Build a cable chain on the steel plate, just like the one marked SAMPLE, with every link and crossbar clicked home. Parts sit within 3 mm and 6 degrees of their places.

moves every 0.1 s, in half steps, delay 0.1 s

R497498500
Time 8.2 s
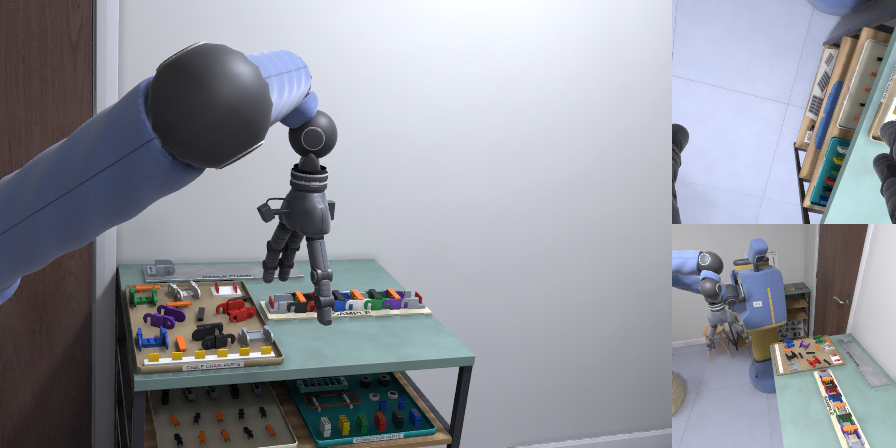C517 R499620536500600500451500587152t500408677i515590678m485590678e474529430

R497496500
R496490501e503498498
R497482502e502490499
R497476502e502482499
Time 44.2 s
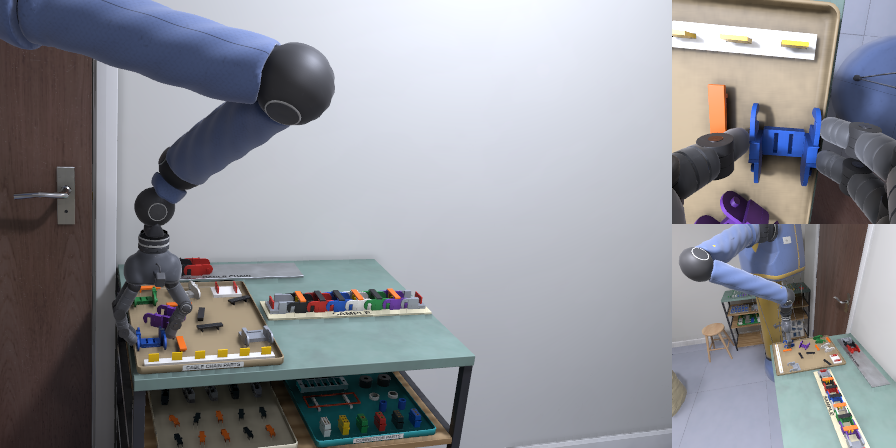C517 R425673595500600500406500466055t500460677i515538678m485537678e489533525

Rt500507499i500495499m500496499
Rt500513497i500491498m500493498
Rt500513497i500491498m500492498
R497496500t500513497i500490498m500491498
R497490500
R497482500
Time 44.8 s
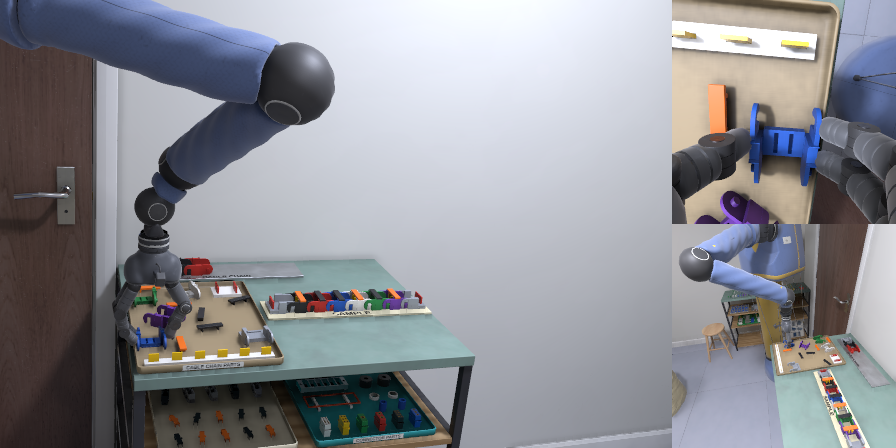C517 R425673595500600500406500466052t500462676i515537678m485537678e489532525

R497474500
R497468500
R498456507500502500500
R501448517500506500500
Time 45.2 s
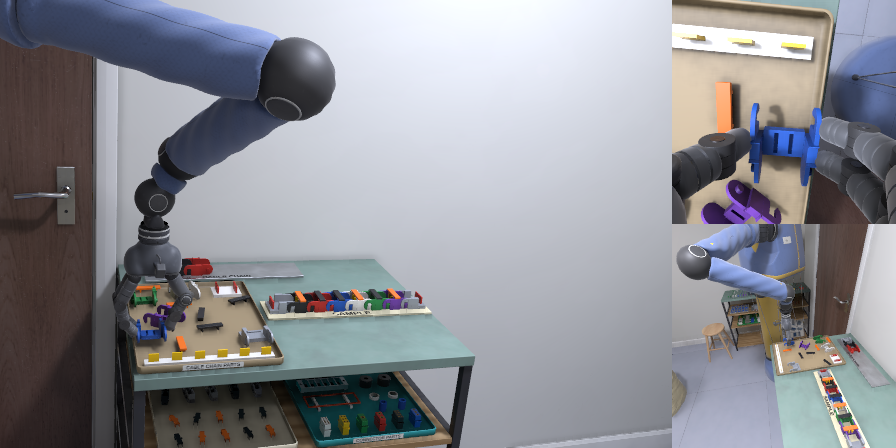C517 R425667595500600500406500466052t500462676i515537678m485537678e489531523

R503460540500518500500e505482526
R507482568498528501500
R510494598500540503500
R513496619500550503500
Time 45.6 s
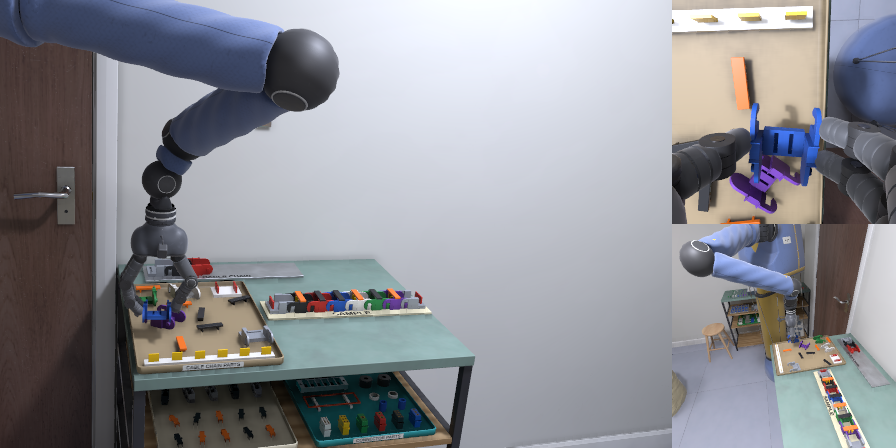C517 R427661606499600500402499481052t500462676i515537678m485537678e491528529

R514496633500556503500e504506600
R514494637501556504500e498504602
R516492639502558503500e496502594
R518492639502558503500
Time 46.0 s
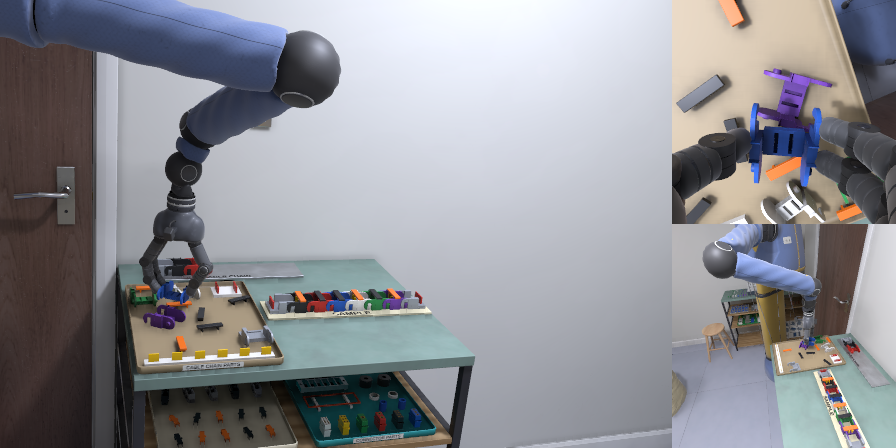C517 R430661633496600501402496521052t500462676i515537678m485537678e491529551

R517496638504558502500
R513500636504558502500
R509500634504558502500e480518589
R509500634506556501500e477516588
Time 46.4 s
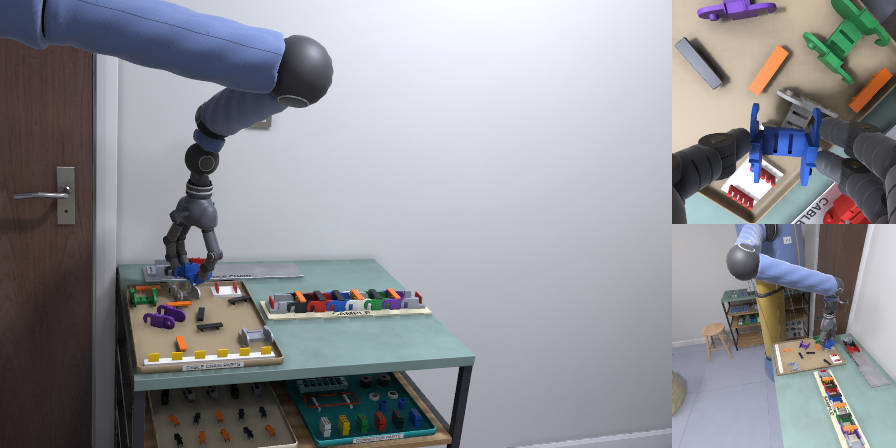C517 R434661663495600504420493560052t500462676i515537678m485537678e489532571

R512498634506556501500e475518582
R514498627506556501500e471522580
R513498616504550499500e470520576
R508500597504542499500e473520561
